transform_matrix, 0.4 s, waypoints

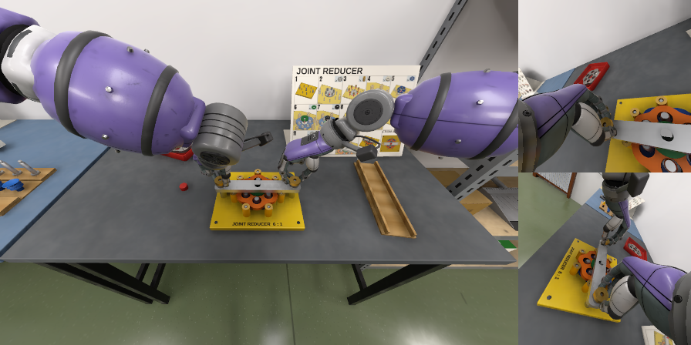R 494 -98 82, 0 -2 -100, 27 96 -1, 14, tips 9 34 122, 25 67 125, 6 59 123, -10 41 58. L 490 100 83, 0 0 -100, -82 -57 0, 18, tips 22 -31 124, 25 -62 124, 6 -64 124, -10 -41 58. Base. Head 0 45. Camera 183 -1 418, 71 0 -71, 0 -100 0
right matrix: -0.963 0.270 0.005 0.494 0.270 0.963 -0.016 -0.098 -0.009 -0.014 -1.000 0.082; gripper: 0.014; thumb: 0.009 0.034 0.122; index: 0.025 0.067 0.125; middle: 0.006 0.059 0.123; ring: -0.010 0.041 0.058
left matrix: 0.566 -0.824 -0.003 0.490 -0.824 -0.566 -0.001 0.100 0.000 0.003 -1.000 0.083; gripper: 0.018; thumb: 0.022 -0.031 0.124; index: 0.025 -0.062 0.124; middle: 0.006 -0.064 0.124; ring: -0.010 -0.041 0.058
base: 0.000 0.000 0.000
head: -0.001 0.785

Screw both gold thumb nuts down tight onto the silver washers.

right matrix: -0.622 0.783 -0.002 0.488 0.783 0.622 -0.011 -0.095 -0.007 -0.009 -1.000 0.083; gripper: 0.005; thumb: 0.021 0.039 0.121; index: 0.022 0.061 0.124; middle: 0.006 0.063 0.124; ring: -0.010 0.043 0.055
left matrix: -0.032 -0.999 -0.005 0.490 -0.999 0.032 -0.001 0.102 0.001 0.005 -1.000 0.084; gripper: 0.006; thumb: 0.010 -0.047 0.118; index: 0.023 -0.059 0.123; middle: 0.006 -0.058 0.122; ring: -0.010 -0.042 0.057
head: 0.001 0.784
